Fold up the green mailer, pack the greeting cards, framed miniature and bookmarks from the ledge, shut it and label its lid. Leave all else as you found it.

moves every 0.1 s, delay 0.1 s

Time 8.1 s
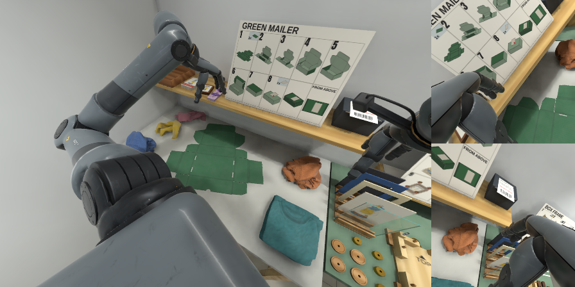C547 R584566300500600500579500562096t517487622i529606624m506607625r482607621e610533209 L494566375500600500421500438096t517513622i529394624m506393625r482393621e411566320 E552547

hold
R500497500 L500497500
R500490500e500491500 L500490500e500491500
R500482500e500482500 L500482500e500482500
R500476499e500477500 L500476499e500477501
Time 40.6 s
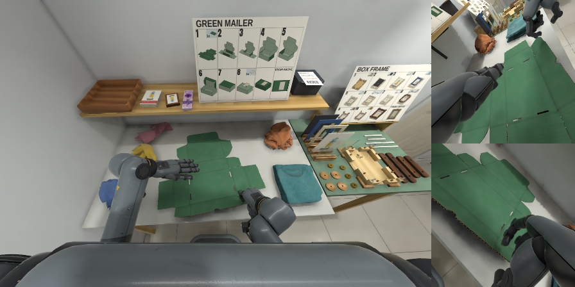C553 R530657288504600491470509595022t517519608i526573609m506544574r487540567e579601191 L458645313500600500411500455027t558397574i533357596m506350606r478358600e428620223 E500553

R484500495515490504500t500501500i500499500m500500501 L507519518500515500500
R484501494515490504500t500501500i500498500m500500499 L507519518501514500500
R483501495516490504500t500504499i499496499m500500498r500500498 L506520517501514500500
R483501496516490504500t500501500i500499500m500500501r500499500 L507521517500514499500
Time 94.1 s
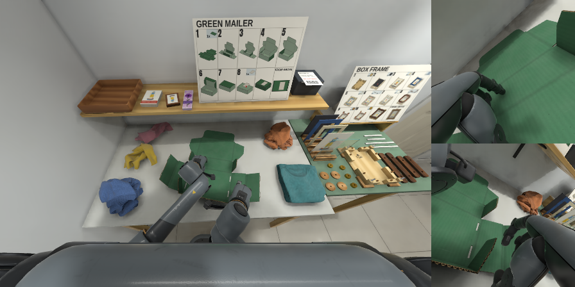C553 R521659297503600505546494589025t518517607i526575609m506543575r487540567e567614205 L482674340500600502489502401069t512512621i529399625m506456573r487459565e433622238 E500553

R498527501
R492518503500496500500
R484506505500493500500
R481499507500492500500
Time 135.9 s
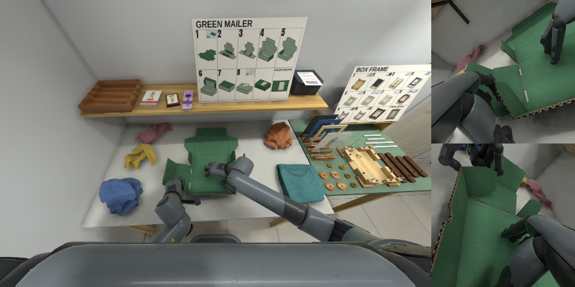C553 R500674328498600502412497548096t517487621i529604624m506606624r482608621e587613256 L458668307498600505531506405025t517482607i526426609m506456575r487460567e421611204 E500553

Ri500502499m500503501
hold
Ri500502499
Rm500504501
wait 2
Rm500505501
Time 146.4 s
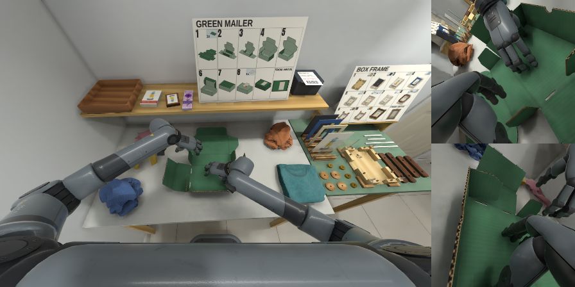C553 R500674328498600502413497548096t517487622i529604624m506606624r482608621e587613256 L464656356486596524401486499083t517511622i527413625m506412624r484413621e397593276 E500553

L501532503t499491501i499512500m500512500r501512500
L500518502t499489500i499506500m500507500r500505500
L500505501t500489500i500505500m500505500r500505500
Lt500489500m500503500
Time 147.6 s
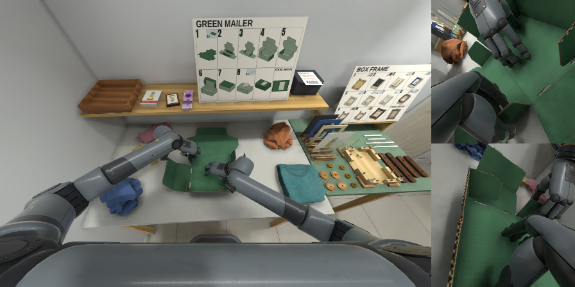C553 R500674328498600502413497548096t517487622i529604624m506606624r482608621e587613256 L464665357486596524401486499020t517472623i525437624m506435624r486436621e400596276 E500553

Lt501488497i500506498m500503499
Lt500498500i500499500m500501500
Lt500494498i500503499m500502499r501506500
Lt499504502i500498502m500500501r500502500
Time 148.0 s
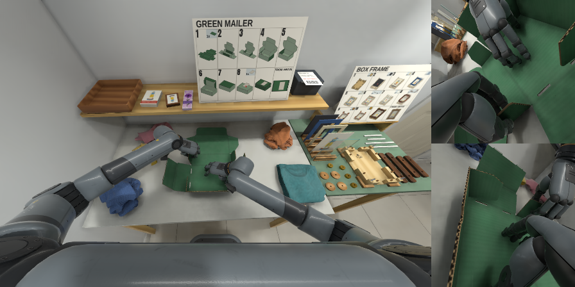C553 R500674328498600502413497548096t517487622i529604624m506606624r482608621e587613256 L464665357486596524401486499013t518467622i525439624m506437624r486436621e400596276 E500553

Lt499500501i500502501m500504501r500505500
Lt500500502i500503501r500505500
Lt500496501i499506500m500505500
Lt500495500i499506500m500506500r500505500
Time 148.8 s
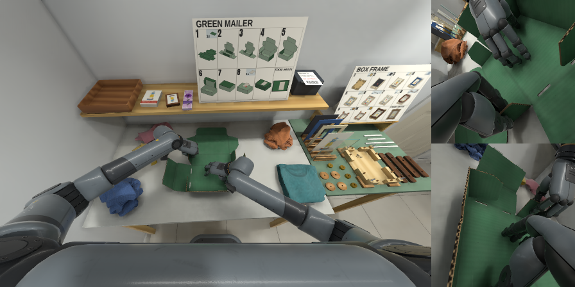C553 R500674328498600502413497548096t517487622i529604624m506607623r482608621e587613256 L465665357486596524401486499001t517463624i524446626m506446625r487448621e400596276 E500553

L501496492505501504500t505467483i498520490m500509495
L502495488506501506500t505465482i498522489m500510495r501506497
L502495486507502507500t505466482i498523489m500510495r501507497
L502496484508502508500i498523488
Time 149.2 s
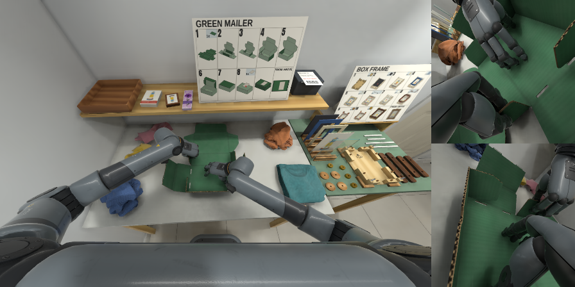C553 R500674327498600502412497548096t516486621i529604624m506607623r482608621e587613256 L465664353479592532402479498000t517460623i524446625m506447624r487451621e397596271 E500553

L503497482509502508500r500504498
Rt501502501 L504499481509503508500r500504498
L505501481509503507500
L505505481508503504500
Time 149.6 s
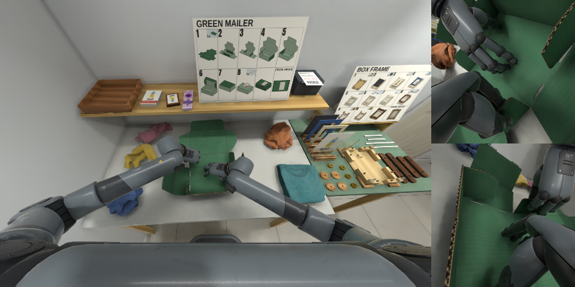C553 R500674327498600502412497547096t516485621i529604624m506608623r482608621e587613256 L465663346471584546405468498000t517460623i524445625m506448624r487453620e395599265 E500553

L503509480508504501500
L501513479507504500500i498525487m500507496r500501500
L500518479506503500500i498523489m500508496r500502499
Rt501503501 L499524479504503501500
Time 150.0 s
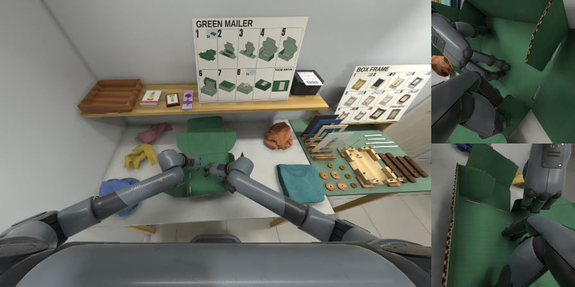C553 R500674327498600502412497547096t516485621i529605624m506610623r482608621e587613257 L466663342472575560406467498000t516460623i524445625m506449623r487454620e394601256 E500553

L498528480503502501500
L496530484502502501500
L494529489500501501500
Rt501503501
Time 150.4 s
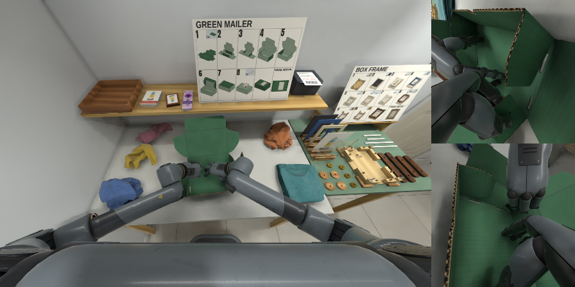C553 R500674328498600502412497548096t516485621i529605624m506611623r482608621e586613258 L467666337474568569406467497000t516462623i524445626m506451622r488456619e394604248 E500553

L494520500
hold
Rt502504502
hold
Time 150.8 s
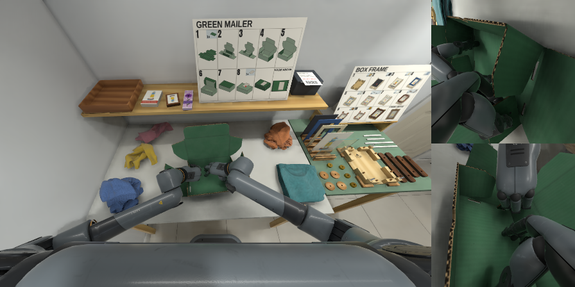C553 R500674328498600502412497548096t515485621i529605624m506611623r482608621e586613258 L467668335474568569406467497000t518462623i524445626m506452622r488456619e394604247 E500553

hold
Rt501503501i500501500
R503501501t501502501
R504481499
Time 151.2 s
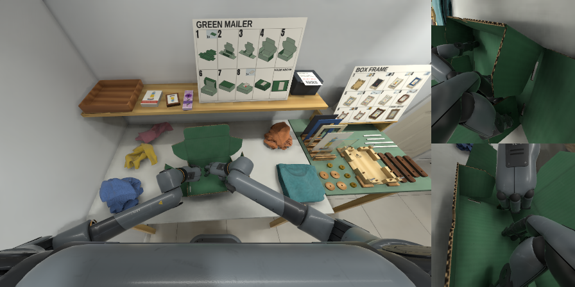C553 R500674328499600502412498548096t515487621i529605624m506611623r482608621e587613258 L467668335474568568406467497000t518462623i524445626m506452622r488456619e394604247 E500553

R504460499498499498500
R506449501499497499500t501498499i500501499 L496513503497501501500
R510449501500495500500t501499500i500501500m500499500r500499500
R514450500500492501500i500501500e521483508
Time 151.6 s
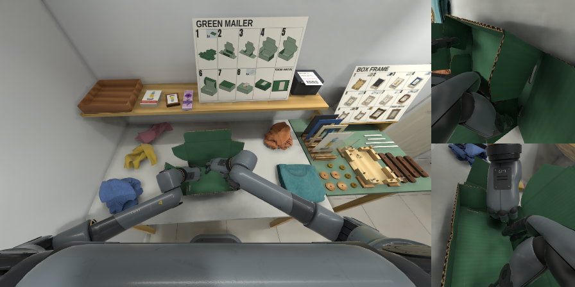C553 R503657326500600501411500545096t517488622i529606623m506607625r482608621e594608259 L467669335474569568406467498000t518462623i524445625m506452622r488456619e394604247 E500553

R518457502501490504500t500503501i500498501m500495500r500496500
R521470505503488508500t500504501i500496501r500495500
R522482507505488511500t500508501i500495501m500495500r501494500
R523488509506489512500i500496500m500495500r501494500
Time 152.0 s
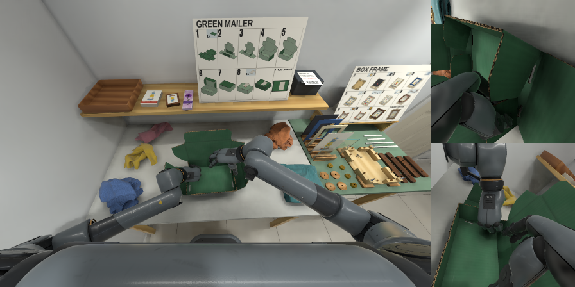C553 R510641326491600505405490531095t517491623i529602625m506603624r482603621e604600259 L467669335474569568406467498000t518462623i524445625m506452622r488456619e394603247 E500553

R524490509506489512500t500507500i500495499m500495500r501494500 L497511502
R524491509506489512500t499506500i500495499m500495500r501494500
R523491510506489512500t499507500i499494498m500491500r501494500
R522491510506489512500t500507500i500498499m500495500r501494500
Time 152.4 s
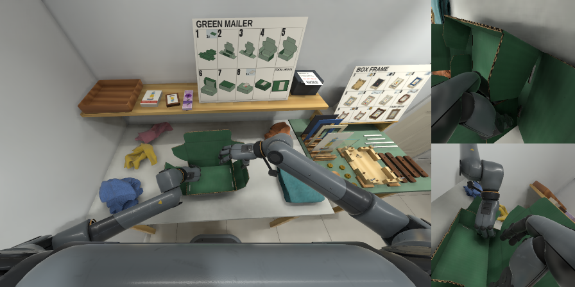C553 R520636329472595512405471513079t517500623i528593625m506597624r483595621e612592255 L467669335474569568406467498000t518462623i524445625m506452622r488456619e394603247 E500553

R521492510505489512500t500507500i500495500m500492500r501494500
R523493511505489512500t500507500i499495500r501494500
R528499512505490511500t500506500i499490500m500491500r501494500
R536510513504493508500t500505500i500495500m500495500r501494500
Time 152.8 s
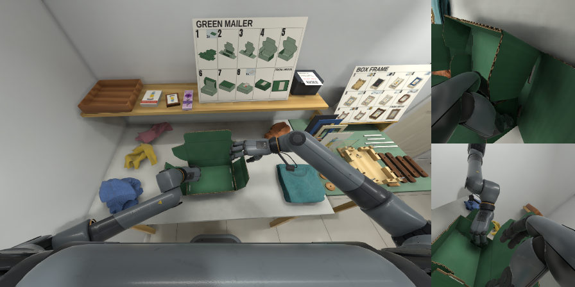C553 R529632333454588514411454495063t517508623i527587625m506588624r484587621e612593253 L467669335474569568406467498000t518462623i524445625m506452622r488456619e394603247 E500553

R541521513502496504500t500505500i500495500m500495500r500495500
R542527512500498502500t500504500i500495500m500495500r500495500
R532524509t500504500m500495500r500495500
R516514506t500502500i500499500m500499500
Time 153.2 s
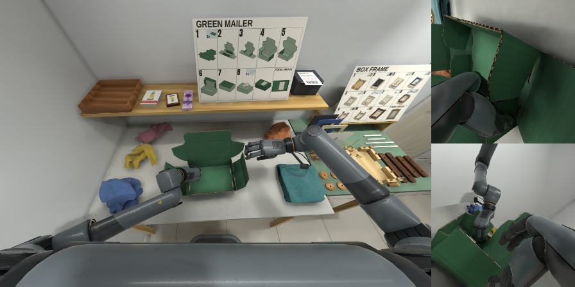C553 R546640337447584515415448489050t517513623i527580625m506580625r484581621e610596253 L466669335474569568406467498000t518462623i524445625m506452622r488456619e394603247 E500553

Rt501512499i500494499m500497499
Rt500500501i500499500m500499500
Rt500508500i500494500m500496500
Rt499496500i500502500m500500501
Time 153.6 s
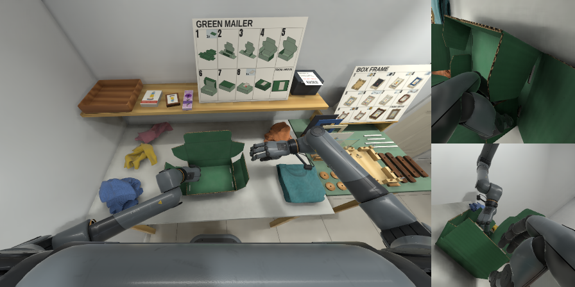C553 R548642338448584514415449489041t517519624i526576624m506578624r485578621e610596253 L467669335474569568406467498000t518462623i524445625m506452622r488456619e394603247 E500553

hold
R500502504i500503500m500501500
R499502505t500498500
R499502504
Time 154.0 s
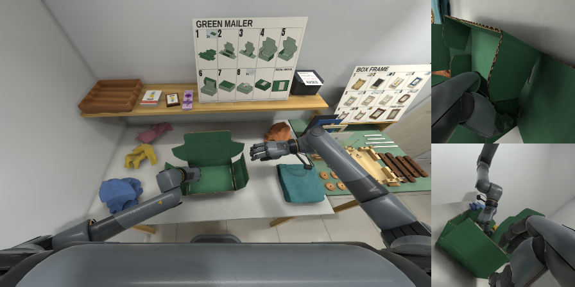C553 R549642338448584514415449489044t516517623i526577624m506577625r485578621e609596254 L466669335474569568406467498000t518462623i524445625m506452622r488456619e394603247 E500553

hold
hold
R498515500500501500500
R497528499500502500500
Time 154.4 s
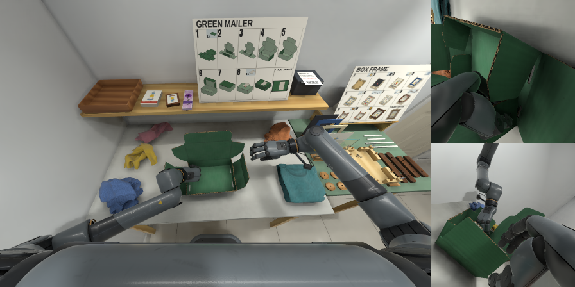C553 R548644338448584515415449489045t517516623i526577624m506577625r485578621e609597254 L466669335474569568406467498000t518462623i524445625m506452622r488456619e394603247 E500553

R497534498500503500500
R497531500e493507499
R493524500
R487514501499501500500r500499500
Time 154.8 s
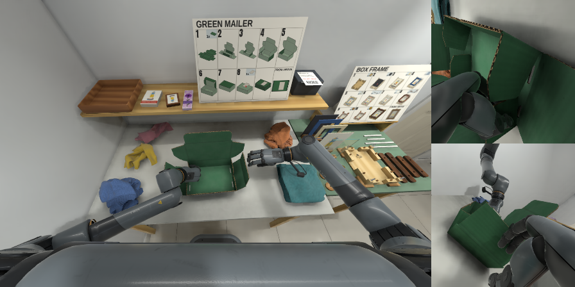C553 R546656337448584516415449491045t517516623i526577624m506577625r485578621e605601253 L466669335474569568406467498000t518462623i524445625m506452622r488456619e394604247 E500553

R479504500499501504500t500501500i500499500m500499500
R474497499499500508500
R473495500499500508500
R475496501
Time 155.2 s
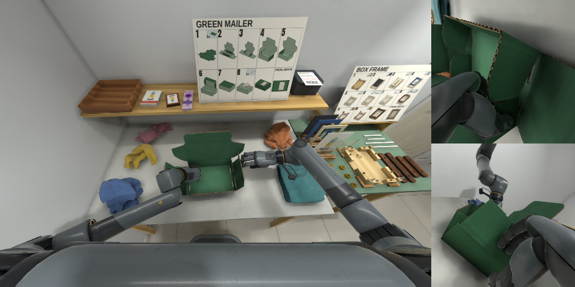C553 R536656336441579516419441493043t517517623i526576624m506576624r485577621e601604253 L466669335474569568406467498000t518462623i524445625m506452622r488456619e394604247 E500553

R475498501500500502500
R475499500
R476501500500500499500
R479503501500500496500e500499504
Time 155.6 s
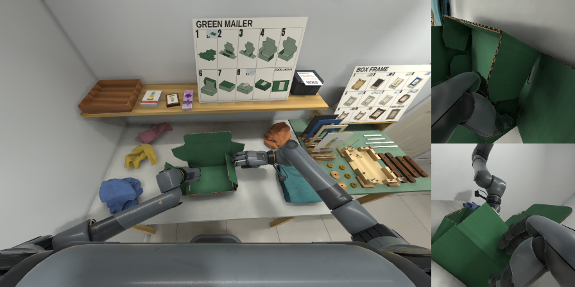C553 R526655335440579516420441493043t517517623i526576624m506576624r485577621e599606253 L466670335474569568406467498000t518462623i524445625m506452622r488456619e394604247 E500553

R482504501500500496500
R485505501500500496500t500499500i500502501m500501500
R486507501500500495500i500503501
R488508501500500493500t500501500i500501500m500499500r500499500
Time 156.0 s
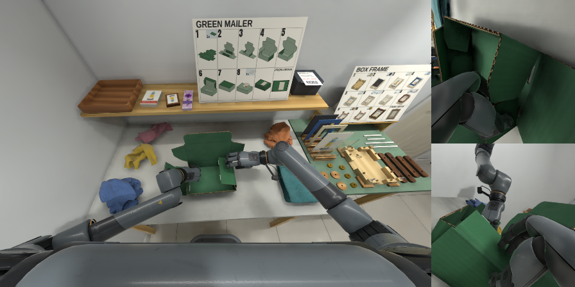C553 R519657335446582516416446492044t517517623i526577625m506577625r485577621e598606255 L466670335474569568406467498000t518462623i524445625m506452622r488456619e394604247 E500553

R491507501502501490500m500499500
R494505501503501486500t500502500i500497500m500498500r500498500
R495505502503501484500t501507500i500496500r500495500
R495506502503501485500
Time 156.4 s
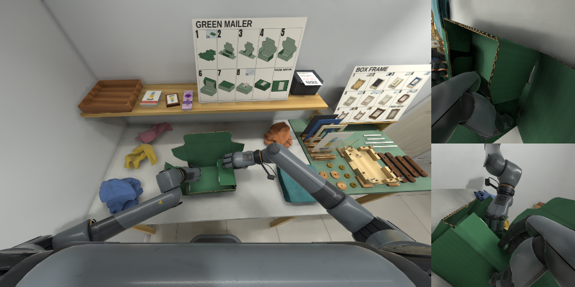C553 R517657335461590519408462491041t517518623i526576624m506575624r485575621e601603258 L466670335474569568406467498000t518462623i524445625m506452622r488456619e394604247 E500553

R497507502502501490500i500496500m500499500r500496500
Rt500507499m500498500r500497500
R499508503i500496500
hold
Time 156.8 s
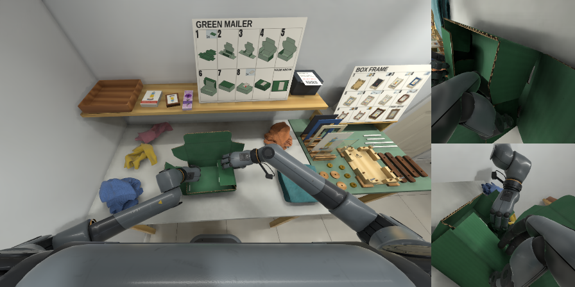C553 R517657335467592521405468491039t517519624i526575624m506574624r485570621e602602258 L466670335474569568406467498000t518462623i524445625m506452622r488456619e394604247 E500553

Rr500499500
R499507502
R501504494498504498500t500503499i500499500m500502500r500503501
R502502484496509498500t500501500i500500501m500503500r500506500
R503501477496513498500t501492500i501507500m500509500r499513500
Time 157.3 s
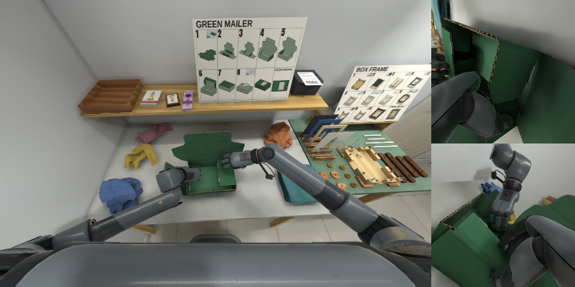C553 R517657332469593521405469496039t516519623i526576624m506574624r485571621e604601254 L466670335474569568406467498000t518462623i524445625m506452622r488456619e394603246 E500553

R504501475497516497500t501496500i500502500m500503500r499506500 L498509501
R503501476498517497500t500492500i501507500m500506500r499508500
R501501479499517498500t500498500i500502500m500501500r500502500
R501501482499517499500t500493500i501508500m500507500r499507500
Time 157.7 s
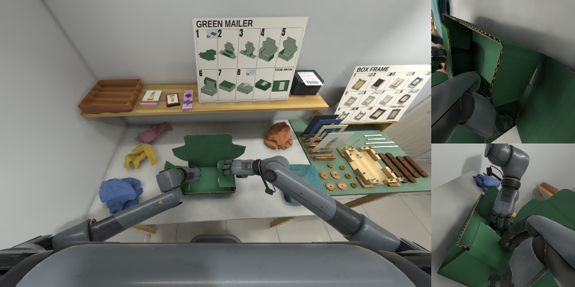C553 R519656322477594524406472519052t517513623i527582625m506581625r484581621e606602238 L466670335474569568406467498000t518462623i524445625m506452622r488456619e394604247 E500553

R501502484499517500500t500498500i500503500m500502500r500501500
R501503485500517500500t500493500i501508500m500507500r499506500
R501504485500517500500t500498500i500503500m500502500r500502500
R500504487500517501500t500493500i501508499m500507500r499507500
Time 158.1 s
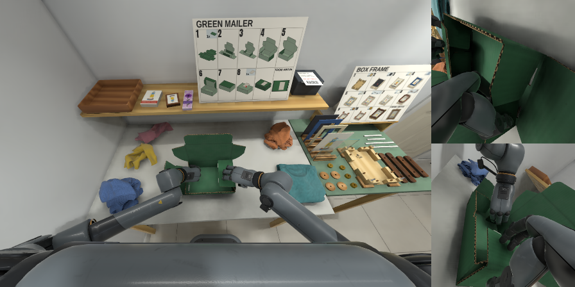C553 R519656315482594528414472542064t517507624i527590625m506587625r484586621e596607218 L466670335474569568406467498000t518462623i524445625m506452622r488456619e394604247 E500553

R499505491500516501500
R500504496500510500500
R500503499i500502500
Ri500500501
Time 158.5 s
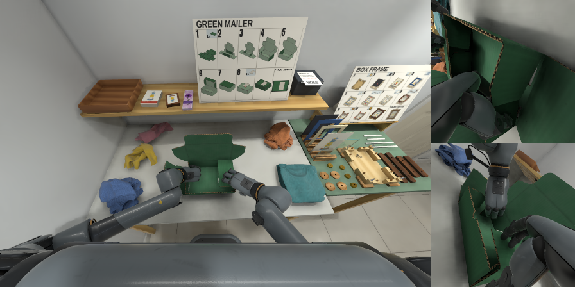C553 R519657311487594531423470557075t517502624i528596624m506592625r483592621e586608207 L467670335474569568406467498000t518462623i524445625m506452622r488456619e395604247 E500553

R500502502500500500500i500499501
Ri500497501
Ri500496500
hold
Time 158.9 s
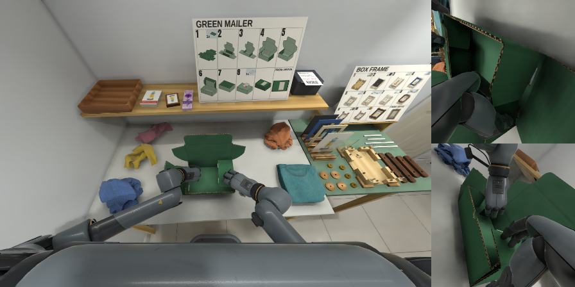C553 R519657311486594532423470557076t517502624i528596625m506592625r483592621e585608206 L466670335474569568406467498000t518462623i524445625m506452622r488456619e394604247 E500553

R500502502500501500500i500496500
R497502500500508500500i500495501
R494502498501515501500t500502500i499494501m500498500r500498500
R492503498502519501500t500504501i500496501m500499500
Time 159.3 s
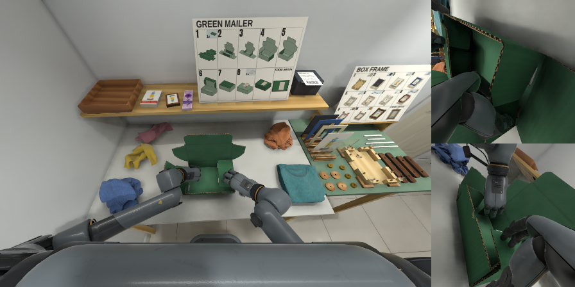C553 R518657310488594533428469562074t517502624i528593625m506592625r483592621e575609199 L466670335474569568406467498000t518462623i524445625m506452622r488456619e394604246 E500553

R492504499502519499500t501511501i500494501m500497500r500495500
R492505501502516496500t501522499i499488500m500494500r500495500e437491479
R491506504502512493500t501524498i499486500m500493500e450492490
R493508507500503489500t502529494i499481498m500490499r500496500e483503504
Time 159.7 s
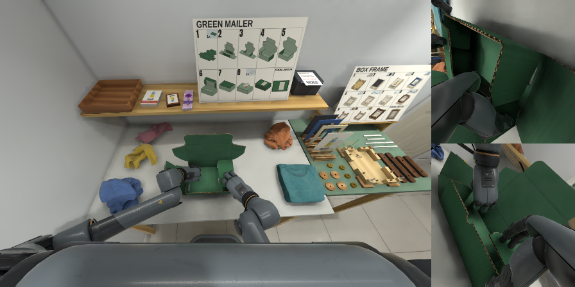C553 R516658310499592539445467577056t517515624i527587625m506587625r484587621e550606190 L467670335474569568406467498000t518462623i524445625m506452622r488456619e395604247 E500553

R495506509499494487500t502527493i499483498m500491499e515513516
R499503507499494491500i499487498m500491499e520511514
Rt500511496i499488497m500486498r501493500e509504506
R500501502500499499500t499501500i499493499m500489499r501488500
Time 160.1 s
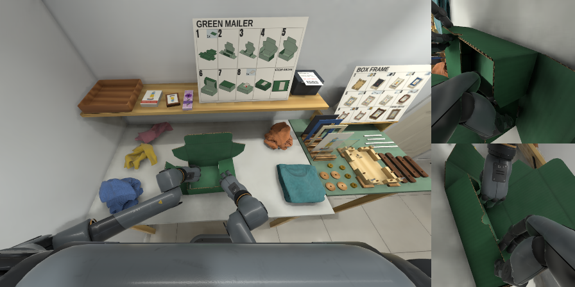C553 R514660311510592539438475575014t519541619i525567623m506575624r484583621e554609194 L466670335474569568406467498000t518462623i524445625m506452622r488456619e394603246 E500553

Rt499492503i500500501m500495500r501484500
Rt498487504i500504501m500500501r501487500
Rt499490503i500504501m500500501r501491500
Ri500502501
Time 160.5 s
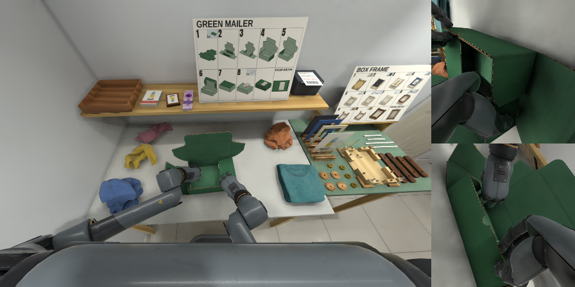C553 R514660312510592539438475574018t518533622i525566624m506568623r486566621e555610195 L466670335474569568406467498000t518462623i524445625m506452622r488456619e395604247 E500553

hold
hold
R501505503503502496500t499499501m500500501r500499500e492498498
R502508504506503493500t499498501e485497496
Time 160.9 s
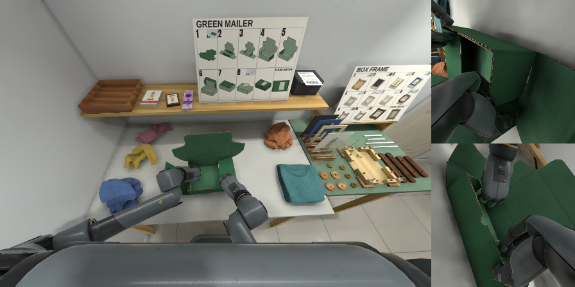C553 R514660312511591540438475574021t518530622i525567624m506567624r486563621e554609194 L466670335474569568406467498000t518462623i524445625m506452622r488456619e394603247 E500553

R501509504507503492500e480496495
R501509504506503492500e478495495
R500507503504501494500e485496497
hold
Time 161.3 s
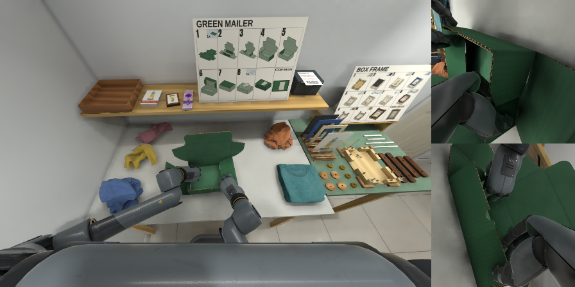C553 R515662313523585547438475575023t517528623i525567625m506567624r486562621e546607192 L466670335474569568406467498000t518462623i524445625m506452622r488456619e395603247 E500553

hold
hold
hold
R504501504495495498500t500499500i500501500m500501500r500501500e538513515
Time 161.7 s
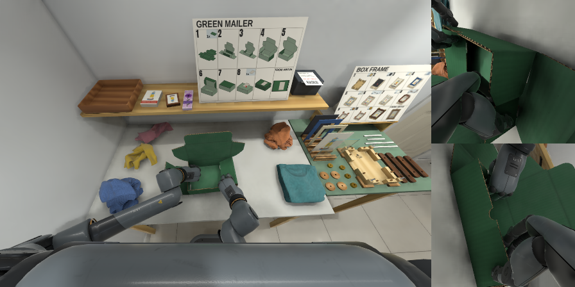C553 R515662313524584548437475574023t517527623i525567625m506567624r486562621e546607192 L466670335474569568406467498000t518462623i524445625m506452622r488456619e395604247 E500553

R508500506491488496500t500498500m500502500r500503500
R512499507490484496500t500492500i501507500m500507500r499510500
R513500506491484498500t500497500i500503500m500502500r499507500
R511500506491484500500t500492500i501506500m500506501r499510500
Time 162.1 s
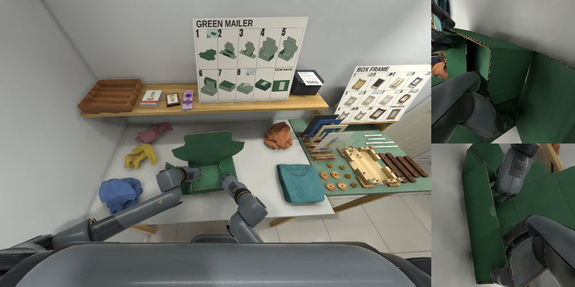C553 R518662314518589542423486562034t517522624i526572625m506573624r485570621e573613205 L466670335474569568406467498000t518462623i524445625m506452622r488456619e394603247 E500553

R509500507491483501500t500490500i501510500m500511501r499512500
R507500508491483501500t500489500i501509500m500512500
R506501509491483501500t500494500m500510500
R504501509492483501500
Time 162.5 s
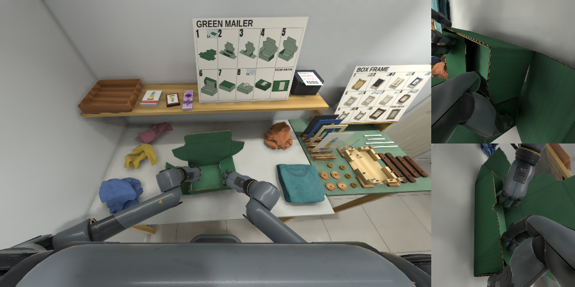C553 R521661316508593535410492542054t517512624i527581625m506585624r484582621e596609224 L466670335474569568406467498000t518462623i524445625m506452622r488456619e394603247 E500553

R502501509492483501500t500501500i500499500m500497500r500499500
R500501509493483501500m500495500
R500501509494482501500t500503500i500500501m500498500r500498500
R500501509495482501500t500501500i500499500m500499500r500498500
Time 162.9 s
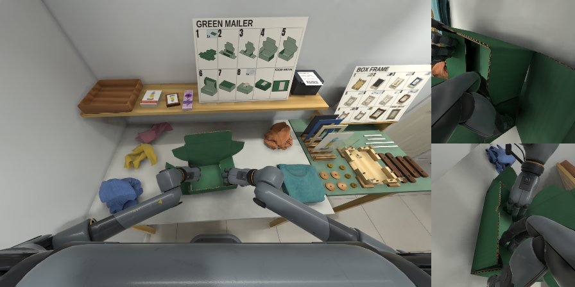C553 R521662319499596527402494518052t517513624i527581625m506582625r484581621e608600244 L466670335474569568406467498000t518462623i524445625m506452622r488456619e394603247 E500553

R500501510495482500500t500506500i500496500m500499500r500496500
R499502510495482500500t500506500
R497501509495483500500t500506500i500495500m500498500r500497500
R498501506497489500500t500505500i500495500m500497500r500497500
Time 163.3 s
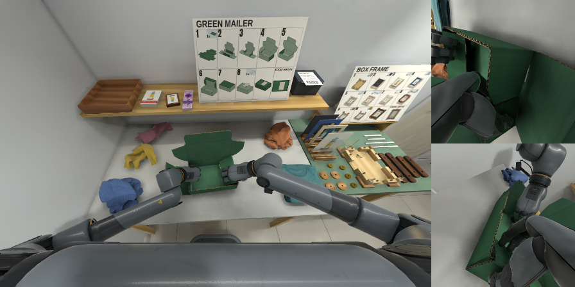C553 R520662322492598520400494493045t517518624i526579625m506581625r485577621e611592260 L466670335474569568406467498000t518462623i524445625m506452622r488456619e394603247 E500553

Rt500505499i500495499r500496500
Rm500497500
R500501502499500500500t500506499i500495500r500497500
Rt500506499m500498500
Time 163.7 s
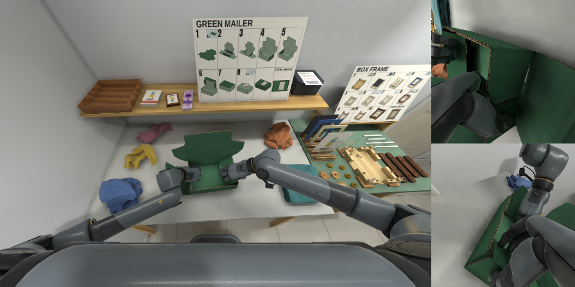C553 R520662322492598518401493490041t517519623i526577624m506578625r485573621e610592262 L466670335474569568406467498000t518462623i524445625m506452622r488456619e394603247 E500553

Rt500507499i500495500m500498500
Rt500509499i500494499m500498500r500499500
R499501503t500510499i500493499m500498500r500499500
R499502506500498500500t500511498m500498499r500498500
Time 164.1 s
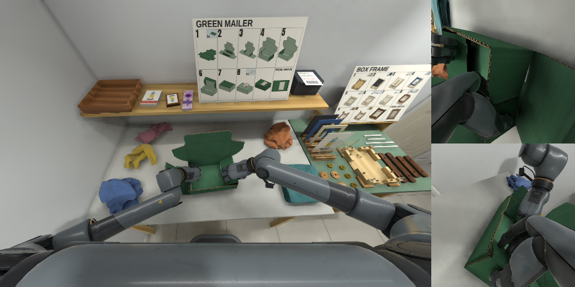C553 R520662322492598518401493490038t517521623i526575625m506575624r485571621e610592262 L466670335474569568406467498000t518462623i524445625m506452622r488456619e394603247 E500553

R499502509500496499500t500513498i499493499m500497499
R499503508501497496500t500514497i500493499r500498500
R498505505501499492500t500514497i500493499m500497500
R498505503501500490500t500514497i500493499
